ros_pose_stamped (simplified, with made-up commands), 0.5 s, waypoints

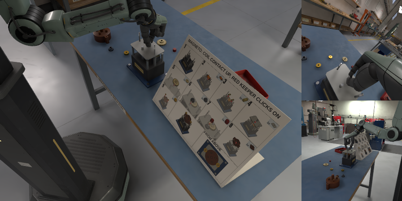R 316 -397 163, 5 7 -100, 95 -33 2, 0, tips 20 44 148, 22 69 150, 8 54 76, -14 51 67. Base. Camera -461 -545 738, 63 12 -77, 17 -99 -2
pose: {position: {x: 0.3155, y: -0.3972, z: 0.1628}, orientation: {x: -0.813, y: -0.581, z: -0.040, w: 0.016}}
gripper: {position: 0.0000}
thumb: {thumb_x: 0.0199, thumb_y: 0.0435, thumb_z: 0.1481}
index: {index_x: 0.0221, index_y: 0.0694, index_z: 0.1498}
middle: {middle_x: 0.0082, middle_y: 0.0538, middle_z: 0.0762}
ring: {ring_x: -0.0135, ring_y: 0.0513, ring_z: 0.0674}
base: {forward: 0.0000, left: 0.0000, turn_left: 0.000}

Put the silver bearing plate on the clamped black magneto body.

pose: {position: {x: 0.3157, y: -0.3977, z: 0.1520}, orientation: {x: -0.813, y: -0.580, z: -0.039, w: 0.014}}
thumb: {thumb_x: 0.0200, thumb_y: 0.0456, thumb_z: 0.1470}
index: {index_x: 0.0221, index_y: 0.0664, index_z: 0.1488}
middle: {middle_x: 0.0082, middle_y: 0.0529, middle_z: 0.0767}
ring: {ring_x: -0.0135, ring_y: 0.0505, ring_z: 0.0679}
base: {forward: -0.0001, left: 0.0000, turn_left: 0.000}
